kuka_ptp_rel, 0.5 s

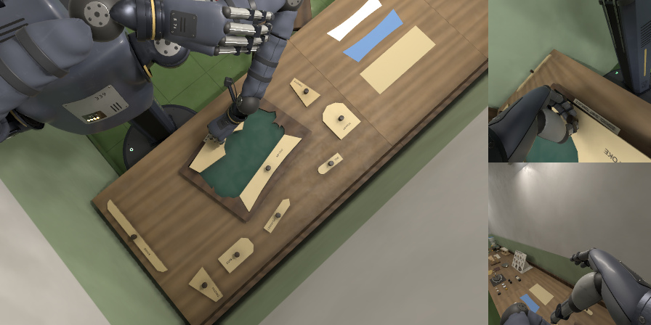R joints 148 -9 -78 85 -83 36 -77, 209 352 700, -25 73 -64, 79 54 30, 96, tips 15 -12 123, 21 106 124, 4 106 125, -13 107 122, -28 104 102. L joints 64 94 -117 133 96 -29 -71, 211 271 72, 0 0 -100, -5 100 0, 9, tips 16 -34 124, 22 -57 125, 3 -58 126, -12 -52 122, -27 -54 109. Torso joints 789. Camera 524 212 1181, -15 8 -99, 43 91 1

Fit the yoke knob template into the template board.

R: PTP_REL {A1 0.13, A2 0.01, A3 0.03, A4 0.07, A5 -0.03, A6 0.02, A7 0.14}
L: PTP_REL {A1 -1.50, A2 -2.44, A3 -1.05, A4 -2.37, A5 0.72, A6 1.92, A7 -2.51}
L: GRIP(0.0)
L: SET_middle({middle_x 0.1, middle_y 1.3, middle_z 0.4})
